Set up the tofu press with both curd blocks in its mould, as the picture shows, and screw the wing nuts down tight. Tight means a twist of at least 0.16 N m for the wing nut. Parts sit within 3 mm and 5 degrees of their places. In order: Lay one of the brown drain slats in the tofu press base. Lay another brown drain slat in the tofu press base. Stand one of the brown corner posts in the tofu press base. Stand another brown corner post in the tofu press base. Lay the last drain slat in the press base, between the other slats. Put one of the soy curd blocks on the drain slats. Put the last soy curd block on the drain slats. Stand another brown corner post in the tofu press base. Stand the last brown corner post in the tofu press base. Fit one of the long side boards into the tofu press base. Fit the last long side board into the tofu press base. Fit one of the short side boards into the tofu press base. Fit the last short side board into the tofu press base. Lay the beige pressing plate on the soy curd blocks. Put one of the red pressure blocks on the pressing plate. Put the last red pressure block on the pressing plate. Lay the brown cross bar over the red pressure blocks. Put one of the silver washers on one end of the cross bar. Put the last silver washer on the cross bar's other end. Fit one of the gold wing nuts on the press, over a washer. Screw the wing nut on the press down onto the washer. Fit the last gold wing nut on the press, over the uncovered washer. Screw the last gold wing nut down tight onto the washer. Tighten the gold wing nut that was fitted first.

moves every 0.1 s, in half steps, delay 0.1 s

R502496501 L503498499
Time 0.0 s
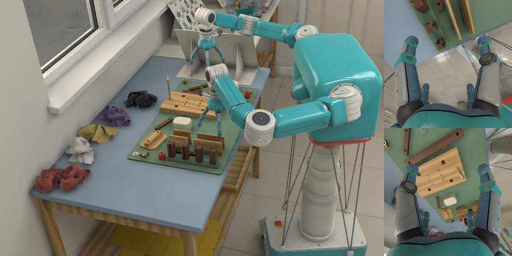C534 R503738731500600500501500400126t500427623i572500623m500572623r428500623e552715774 L510752625500600500498500600126t500573623i573500623m500427623r427500623e541715562

L507496479500496500500e508490477
L514494447500488500500e523472442
L522494424500484500500e532462427
R503498497 L527494418500482500500
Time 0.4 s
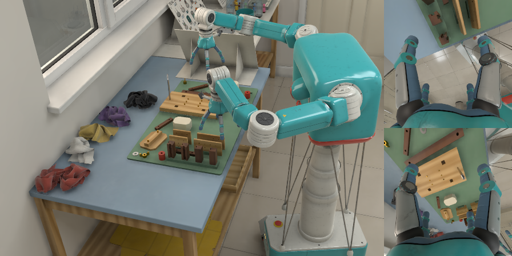C534 R503738731500600500502500400126t500427623i572500623m500572623r428500623e552715774 L512751615500600500491500600126t500573623i573500623m500427623r427500623e545710552

L529496419500482500500
L529492419500484500500
L533494419500484500500
L531494420500482500500
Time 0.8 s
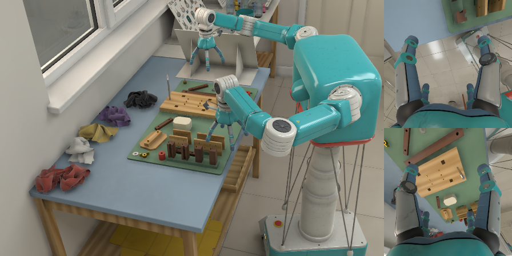C534 R503738731500600500501500400126t500427623i572500623m500572623r428500623e552716774 L518751597499600500478500598126t500573623i573500623m500427623r427500623e555709536

L530494421500482500500e558484442
L531494420500484500500
L530492421500484500500
L525494423499482497500
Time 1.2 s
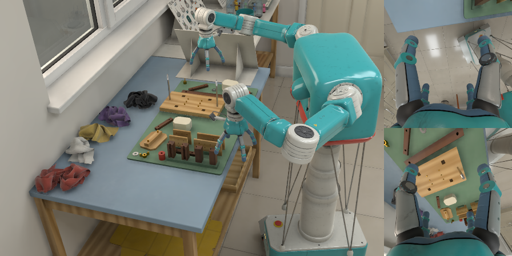C534 R503738731500600500501500400126t500427623i572500623m500572623r428500623e552715774 L525750579499600500466500594126t500573623i573500623m500427623r427500623e569706523

L520492424499482497500
L524492421500484500500
L526492420499484502500
L528492421500482500500
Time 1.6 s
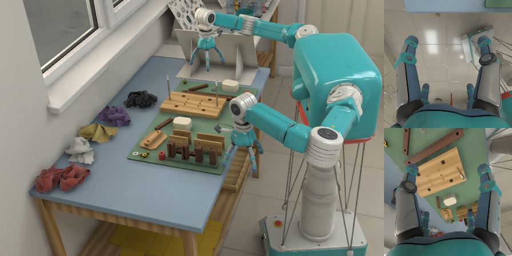C534 R503738731500600500501500400126t500427623i572500623m500572623r428500623e552715774 L529749562499600500454500589126t500573623i573500623m500427623r427500623e584702515

L521494442500488500500
L509494474500494500500
L502496494
hold
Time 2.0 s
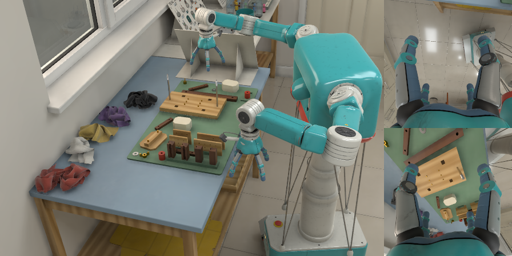C534 R503738731500600500501500400126t500427623i572500623m500572623r428500623e552715774 L532749554500600500448500586126t500573623i573500623m500427623r427500623e591700513

R502496501
hold
hold
L502494501
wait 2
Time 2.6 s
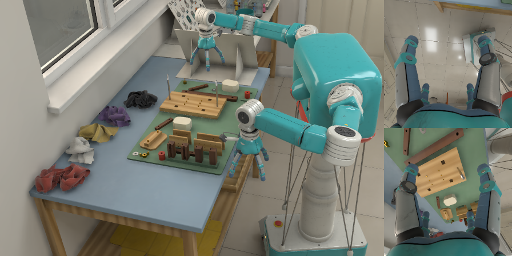C534 R503738731500600500501500400126t500427623i572500623m500572623r428500623e553715774 L532749554500600500448500586126t500573623i573500623m500427623r427500623e591700513

hold
L502496501 B500500503
B501500511
B503500523
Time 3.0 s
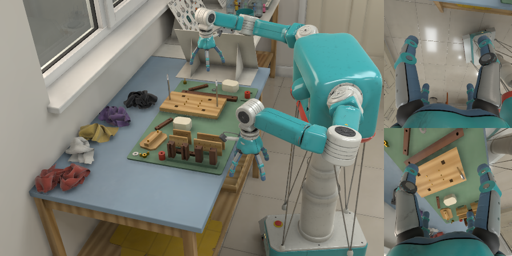C534 R502738730500600500502500400126t500427623i572500623m500572623r428500623e551715774 L533749554500600500448500585126t500573623i573500623m500427623r427500623e592700513

R501496498 L503496497 B504501535
L503498497 B504502544
B505503552
R501498498 B507505559
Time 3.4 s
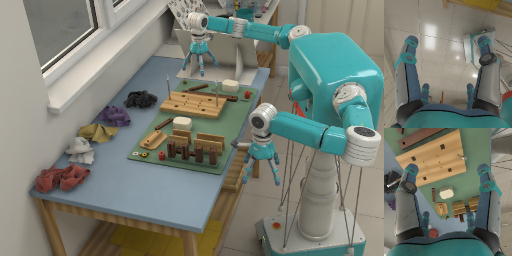C534 R491738714500600500516500401126t500427623i572500623m500572623r428500623e534715764 L545749544500600500437500578126t500573623i573500623m500427623r427500623e610699511

B507507563
L501498498 B508509565
R502496501 B508511566
B509514566
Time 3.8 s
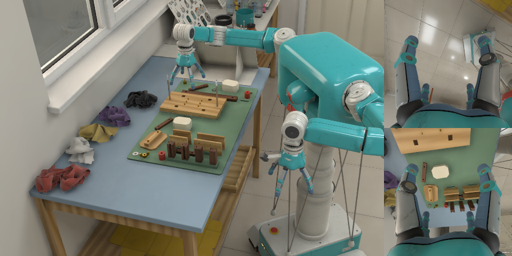C534 R478738685500600500537500407126t500427623i572500623m500572623r428500623e509715743 L568749530500600500421500562126t500573623i573500623m500427623r427500623e638699513

R500496500 B510517568
B511519565
L501498498 B510521555
B509524547
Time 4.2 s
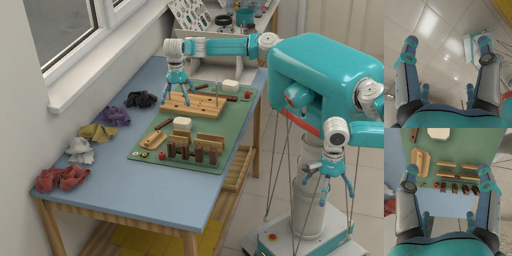C534 R470738649500600500559500419126t500427623i572500623m500572623r428500623e486715713 L596749521500600500409500541126t500573623i573500623m500427623r427500623e668699522

B508526540
B506529532
B505530523
R500496504 L499496502 B503532514
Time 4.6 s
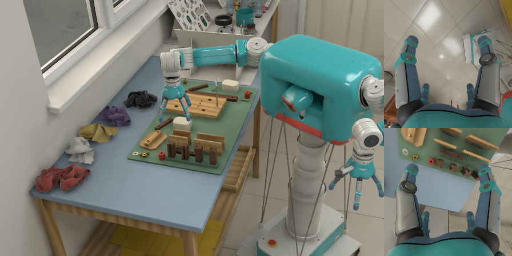C534 R469738624500600500571500430126t500427623i572500623m500572623r428500623e474715690 L614749519500600500403500525126t500573623i573500623m500427623r427500623e685699531

B502534503
B500534501
R506496502 B502535494
L501496503 B512535495
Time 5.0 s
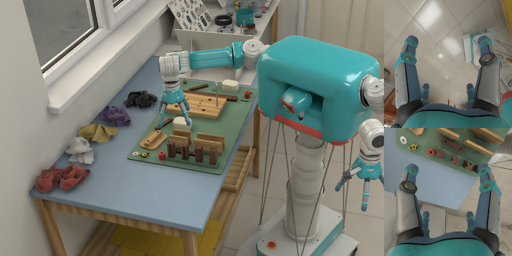C534 R469738619500600500573500432126t500427623i572500623m500572623r428500623e471715684 L616748518500600500402500522126t500573623i573500623m500427623r427500623e687699532

B527535487
L492502492 B540533481
R491502496 B548532479
B551531479
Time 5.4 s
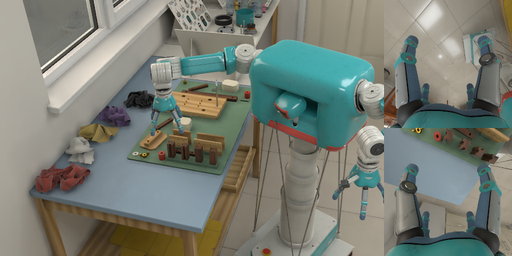C534 R457739603500600500574500433126t500427623i572500623m500572623r428500623e459715669 L606749505500600500402500520126t500573623i573500623m500427623r427500623e677700520

B548531478
B541530478
B530530478
L502496505 B515530477
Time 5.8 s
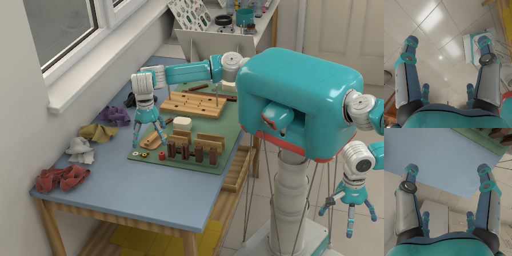C534 R445739589500600500575500433126t500427623i572500623m500572623r428500623e447715655 L594749491500600500402500520126t500573623i573500623m500427623r427500623e666699507

B504530475
L506494507 B497500500
B491500499
B489500495
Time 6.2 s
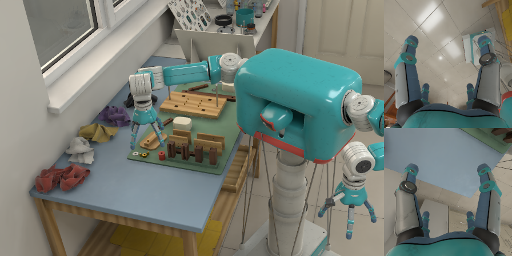C534 R446739589500600500575500434126t500427623i572500623m500572623r428500623e447715655 L596749491500600500402500519126t500573623i573500623m500427623r427500623e667700508

hold
hold
hold
hold
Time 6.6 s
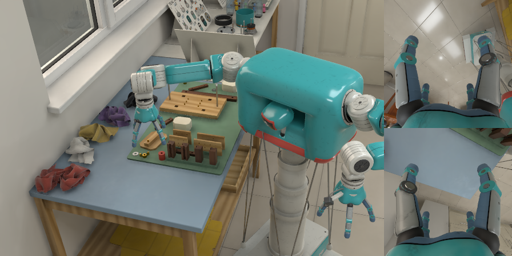C534 R446739591500600500574500433126t500427623i572500623m500572623r428500623e449715657 L595749492500600500402500521126t500573623i573500623m500427623r427500623e666700508

hold
hold
hold
hold
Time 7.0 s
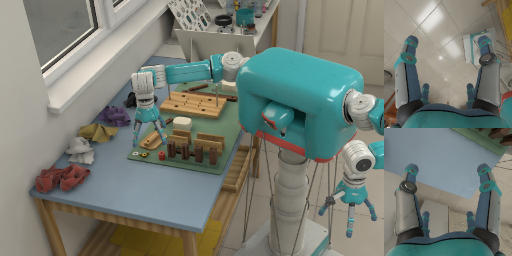C534 R447738591500600500574500433126t500427623i572500623m500572623r428500623e449715657 L596749493500600500402500520126t500573623i573500623m500427623r427500623e667700509

hold
hold
hold
hold
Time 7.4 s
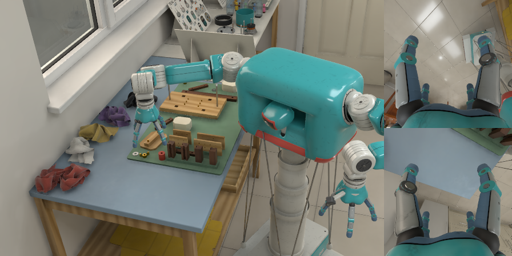C534 R447738591500600500575500433126t500427623i572500623m500572623r428500623e449715657 L596749493500600500402500520126t500573623i573500623m500427623r427500623e667700509

hold
hold
hold
B500500503
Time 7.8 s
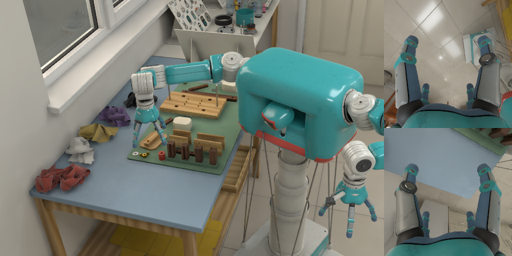C534 R447738591500600500575500433126t500427623i572500623m500572623r428500623e449715657 L596749493500600500402500520126t500573623i573500623m500427623r427500623e667700509

B499500506
B499500509
R503496503 B499500509
B499500498
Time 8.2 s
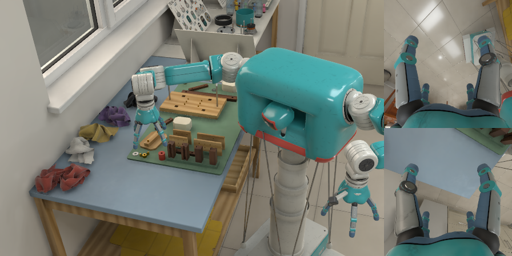C534 R448738589500600500576500435126t500427623i572500623m500572623r428500623e448715655 L599748494500600500402500518126t500573623i573500623m500427623r427500623e670700511

B492501495
B477501495
B462500500
B452499503
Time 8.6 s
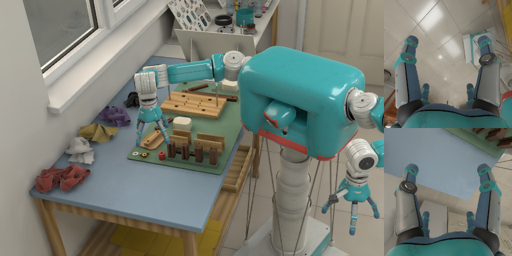C534 R453738598500600500575500434126t500427623i572500623m500572623r428500623e455715664 L603749500500600500402500520126t500573623i573500623m500427623r427500623e674699517

B448499502
B448499502
B454499502
B466499502
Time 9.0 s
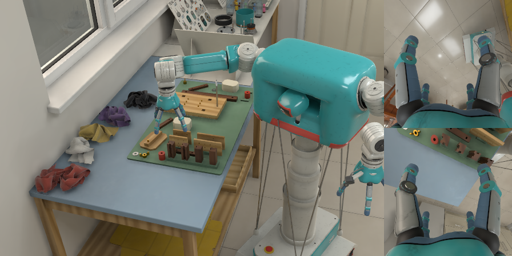C534 R468738614500600500575500434126t500427623i572500623m500572623r428500623e469715680 L618749517500600500402500520126t500573623i573500623m500427623r427500623e689700533

B481499501
B493499505
B500499516
B503499530
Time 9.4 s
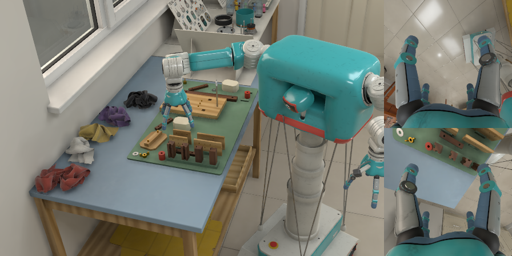C534 R471739614500600500576500436126t500427623i572500623m500572623r428500623e472715680 L624749520500600500402500517126t500573623i573500623m500427623r427500623e694700538

R506492502 B505500543
R503496499 L504496502 B507502554
B509503564
R502498496 L503498499 B509505569
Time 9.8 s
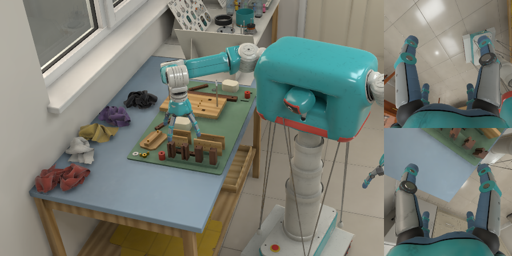C534 R478738591500600500586500449126t500427623i572500623m500572623r428500623e467715656 L643749524500600500400500501126t500573623i573500623m500427623r427500623e710700553

B508507565
B508510557
B507513549
R500498500 B505514540
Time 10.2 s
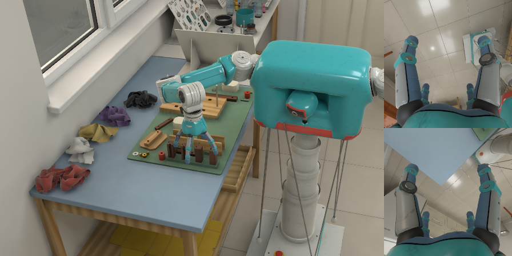C534 R490738563500600500595500467126t500427623i572500623m500572623r428500623e466715624 L666749531500600500402500481126t500573623i573500623m500427623r427500623e725699573

B503516528
L499496502 B502518517
R500496504 B502519507
R500496504 B511519502
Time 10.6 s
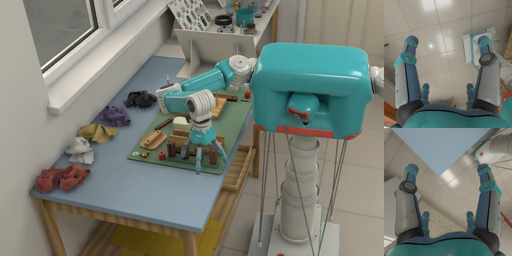C534 R495738556500600500596500473126t500427623i572500623m500572623r428500623e467715615 L672749533500600500403500475126t500573623i573500623m500427623r427500623e728699579

L499496502 B526519501
B540518488
R495504491 B548516481
R494500499 L494498498 B551515479
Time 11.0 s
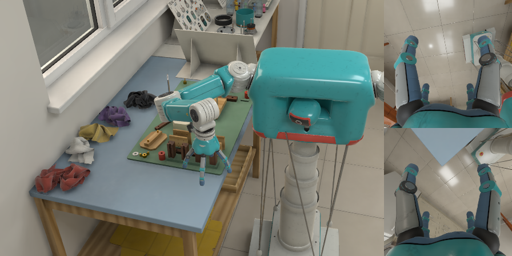C534 R495739536500600500597500477126t500427623i572500623m500572623r428500623e465715595 L673749520500600500404500471126t500573623i573500623m500427623r427500623e728700568

B548515478
B538514477
B524514477
B511514475
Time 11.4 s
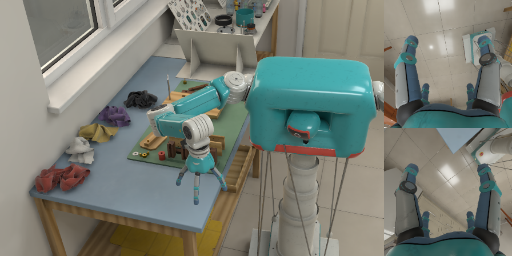C534 R491739521500600500597500477126t500427623i572500623m500572623r428500623e461715580 L669749505500600500404500471126t500573623i573500623m500427623r427500623e724700553

B503514472
B501512478
B501511478
B501511470
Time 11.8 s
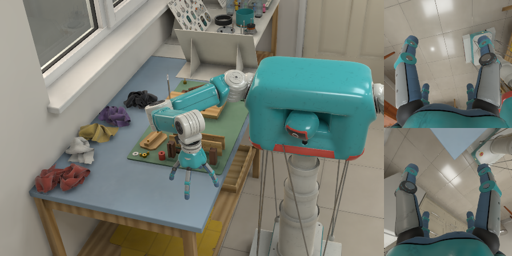C534 R485738529500600500595500469126t500427623i572500623m500572623r428500623e459715590 L661749500500600500402500479126t500573623i573500623m500427623r427500623e719700543

R498496504 B500510463
B500509457
B500507452
R500498500 L498498499 B500506444
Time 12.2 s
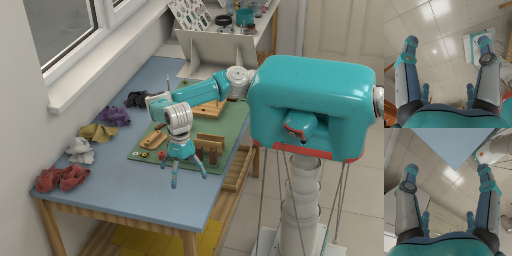C534 R475738544500600500591500458126t500427623i572500623m500572623r428500623e458715607 L646749492500600500400500491126t500573623i573500623m500427623r427500623e709700527

B501504438
R498496504 L499496502 B501502434
B500500428
B501498424
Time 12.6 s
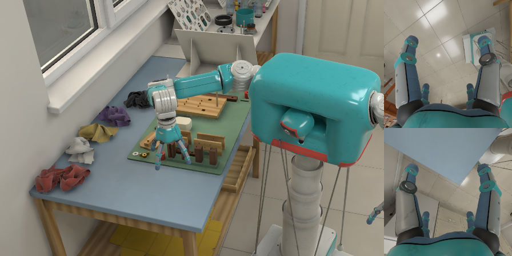C534 R464738568500600500580500441126t500427623i572500623m500572623r428500623e459715634 L622749484500600500401500511126t500573623i573500623m500427623r427500623e690700506

L499496502 B501495422
R500498500 B501493421
B501491419
B501488419
